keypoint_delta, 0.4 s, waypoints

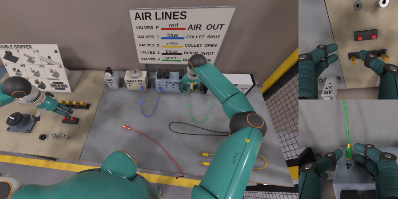R 163 668 471, 0 99 13, -100 -1 7, 21, tips 0 -20 145, 12 19 146, -12 19 146. L -457 571 302, 2 100 9, -96 0 29, 40, tips 0 29 145, 12 -28 147, -12 -28 146. Base. Camera 732, -7 85 53, 100 8 0

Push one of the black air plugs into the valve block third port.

R498477481505501499496500499t500500500i500500500m500501500 L500500500504500499496500501t500500500i500499500m500500500 B500500500
